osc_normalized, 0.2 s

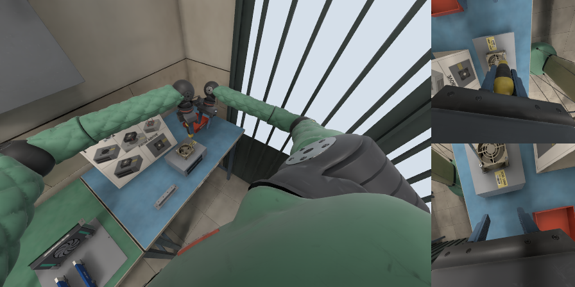R 684 -401 163, -12 41 -91, 96 28 0, 60. L 613 -273 254, 0 1 -100, -100 9 0, 29. Base. Head -38 50. Camera 125 -55 770, 50 -39 -77, -62 -79 0

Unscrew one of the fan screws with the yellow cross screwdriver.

[0.000, 0.000, 0.000, 0.000, 0.000, 0.000, -0.09, -0.005, 0.005, 0.006, -0.005, -0.008, -0.118, 1.00, 0.000, 0.000, 0.000, 0.000, 0.000]
